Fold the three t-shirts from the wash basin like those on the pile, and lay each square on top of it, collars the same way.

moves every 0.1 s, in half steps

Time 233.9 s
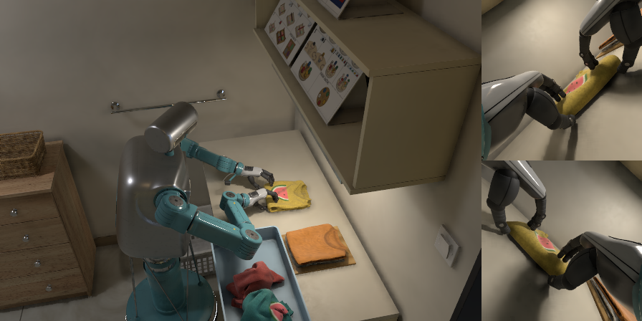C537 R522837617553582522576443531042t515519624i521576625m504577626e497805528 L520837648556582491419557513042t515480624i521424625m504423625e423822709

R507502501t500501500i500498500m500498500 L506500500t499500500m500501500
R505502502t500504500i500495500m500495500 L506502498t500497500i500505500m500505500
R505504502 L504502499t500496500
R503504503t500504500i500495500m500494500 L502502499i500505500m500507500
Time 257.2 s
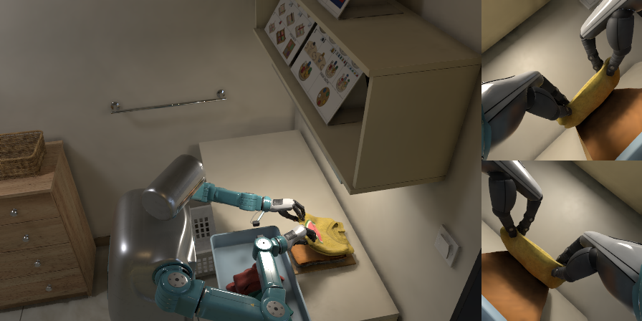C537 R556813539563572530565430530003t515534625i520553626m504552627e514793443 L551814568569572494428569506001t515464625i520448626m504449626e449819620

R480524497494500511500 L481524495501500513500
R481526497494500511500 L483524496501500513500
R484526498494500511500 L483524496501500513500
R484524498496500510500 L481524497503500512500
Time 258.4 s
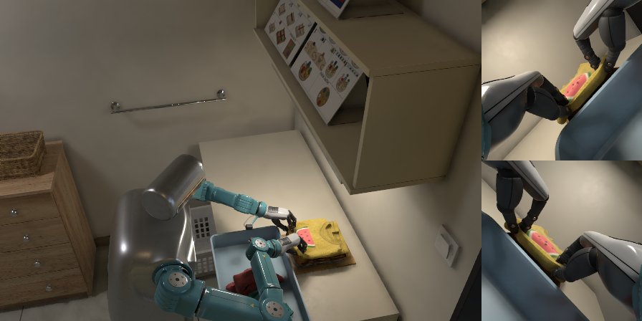C537 R547826537546586522578449537003t515534625i520553626m504552626e513795444 L541826566550586496414550507000t515464625i520448626m504449626e448819621

R500502500
hold
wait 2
R507484501502500495500 L510484503500500494500
R517468504506500487500 L519468505498500486500
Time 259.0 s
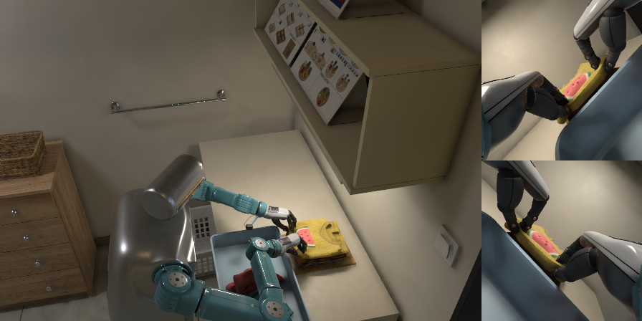C537 R547826537546586522578449537003t515534625i520553626m504552626e513795444 L541826566550586496414550507000t515464625i520448626m504449626e448819621

R523460504508500484500 L524460506499500481500e505496502
R527460502508502484500 L524460506499500481500
R529460503508502484500e504486499 L529458508499500481500
R532458504507500484500 L532456509499500481500
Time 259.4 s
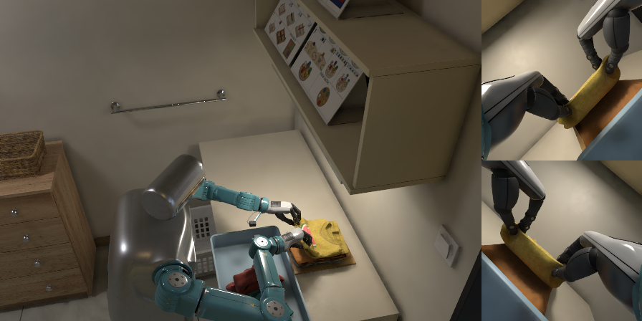C537 R553816538556578527571438533003t515534625i520553626m504552626e514793443 L548816567562578495422562507000t515464625i520448626m504449626e450818621

R535458505507500484500 L533456508499500481500
R536460505507500484500 L535458507498500484500
R535460507508500484500 L538460508498500484500
R536458505508500484500 L535458507500500483500
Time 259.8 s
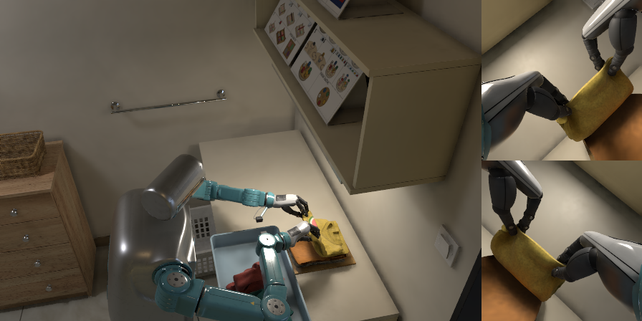C537 R560807539565570530563429529003t515534625i520553626m504552627e514791444 L555807569571570494430571506000t515464625i520448626m504449626e453817619

R536458505507500484500e505484502 L533458506500500483500
R536458505507500484500 L533458506500500483500
R535456505507500486500 L535456505498500484500
R532454504506500487500 L532454504498500486500e525490492
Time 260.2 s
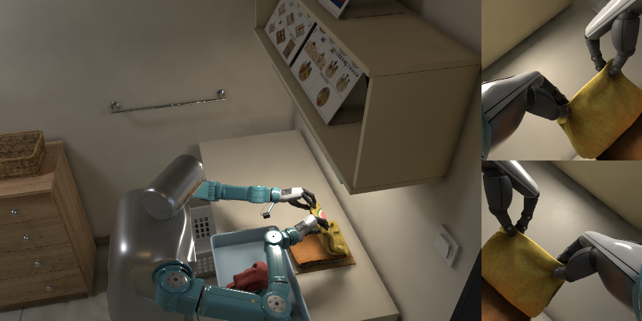C537 R568798540572561533556421526003t515535625i520553626m504552627e515788444 L563798570579561493439579505000t515464625i520448626m504449626e458817617

R532454504506500487500 L533452506499500487500
R534454504506500489500 L533454508499500487500
R534454504506500489500e505480507 L533454506497500488500
R530452505504500490500 L530454505499500487500
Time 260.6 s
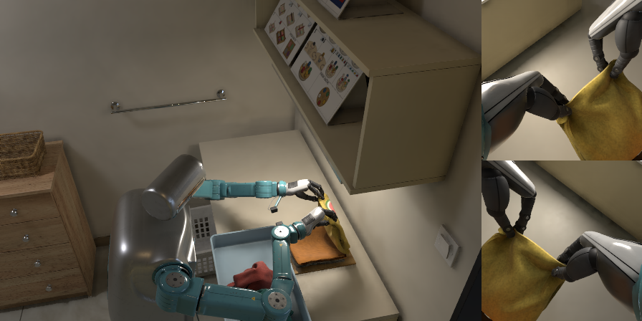C537 R575789541576555535550416523003t515535625i520553626m504552627e516785446 L569789571583555493445584505000t515464625i520448626m504449626e463814615

R528452506504500490500 L530452505499500487500
R527456504504500490500 L529454503499500487500
R518472501503500492500 L520468503
R507490501
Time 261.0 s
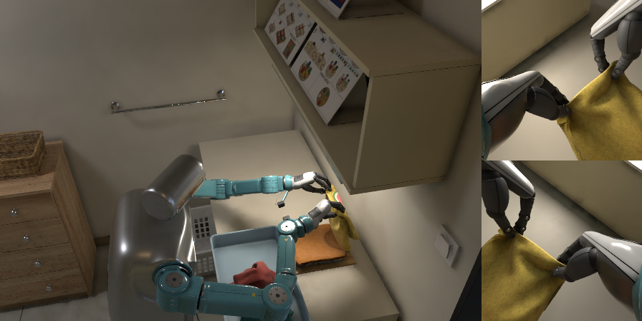C537 R581779542580548537543412520003t515535625i520553626m504552627e517782448 L576779572588547492453588504000t515464625i520448626m504449626e468811613

hold
hold
hold
hold
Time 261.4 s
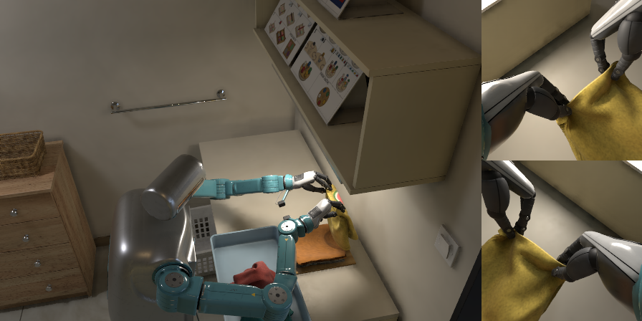C537 R581779543580547537543412520003t515535625i520553626m504552627e517782448 L576779572588547492453588504000t515464625i520448626m504449626e468811613

B500501500
B500505500
R500500500 L500500500 B500514500
B500525500
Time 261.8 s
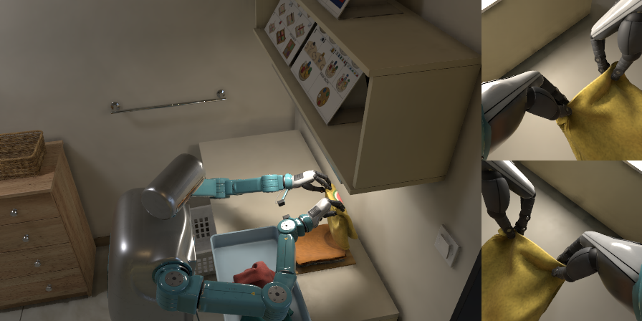C537 R581779544580547537543412520003t515535625i520553626m504552627e516782450 L576778573588547493453588504000t515464625i520448626m504449626e468811616

B500536500
B500545501
B500552501
B500558500
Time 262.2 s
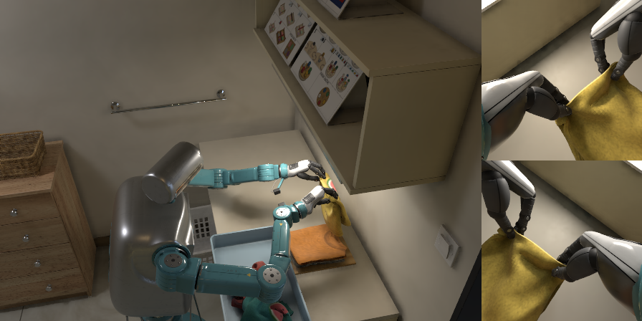C537 R577779564580547537543412520003t515535625i520553626m504552627e513782469 L572778593588547493453588504000t515464625i520448626m504449626e464811634

B500562500
B500565501
B500566501
B500565500
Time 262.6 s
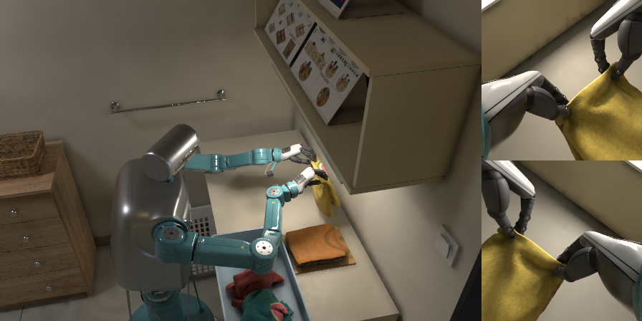C537 R572779592580547537543412520003t515535625i520553626m504552627e508782497 L567779622588547493453588504000t515464625i520448626m504449626e459811662

B500562500
B500558501
B500552501
B501544500
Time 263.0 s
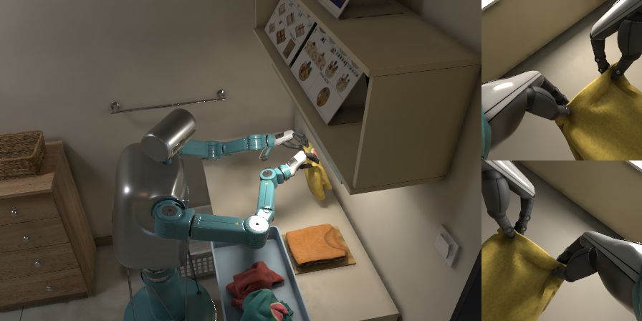C537 R568779618580547537543412520003t515535625i520553626m504552627e504782523 L562779648588547493453588504000t515464625i520448626m504449626e455811688

B501535500
B500525500
B499515500
hold
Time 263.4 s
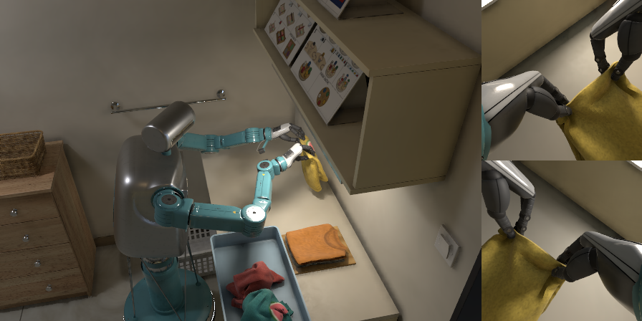C537 R566779630580547537543412520003t515535625i520553626m504552627e502782535 L560779660588547493453588504000t515464625i520448626m504449626e453811700

hold
hold
hold
hold
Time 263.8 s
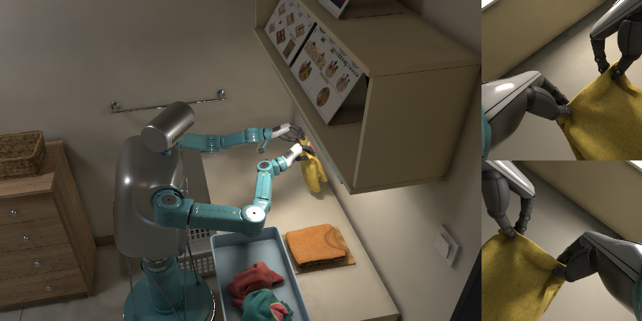C537 R566779630580547537543412520003t515535625i520553626m504552627e502782534 L560779659588547493453588504000t515464625i520448626m504449626e453811700

hold
hold
hold
R518508501 L518510501
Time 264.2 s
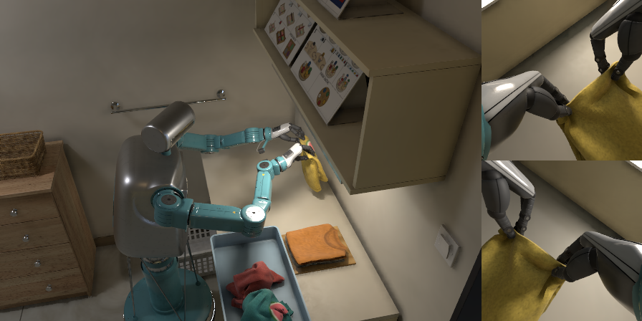C537 R566779630580547537543412520003t515535625i520553626m504552627e502782535 L560779659588547493453588504000t515464625i520448626m504449626e453811700

R537518500501500497500 L537520500499500498500
R548522500 L546524501
R548520500501500497500 L545520499500500496500
R545518499501500497500 L543518500500500496500
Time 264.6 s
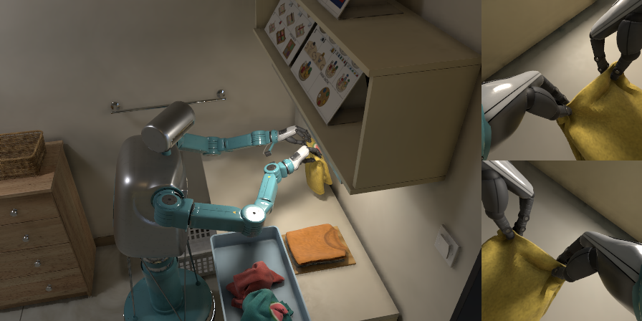C537 R574783630580546538542411520003t515535625i520553626m504552627e502785538 L569783659588546493454589504000t515464625i520448626m504449626e456812695

R543522500501500497500e499506518 L544522502
R543522500501500497500 L542522502499500498500
R538522502501500497500 L535522501499500496500
R526524500 L526522500
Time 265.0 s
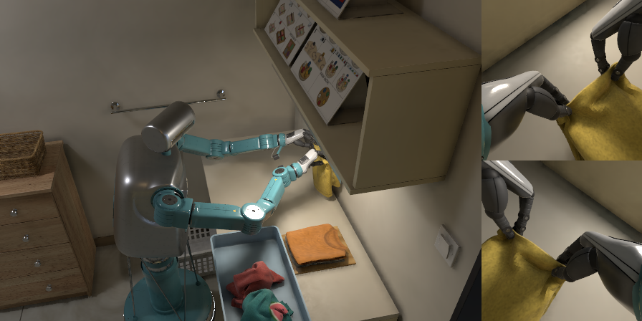C537 R583788630581545538540410519003t515535625i520553626m504552627e501787542 L577787660589544492456590504000t515464625i520448626m504449626e460812688

R515522500 L517524500
R506522500 L506522500
R500520500 L497522499
R491518499 L491518499
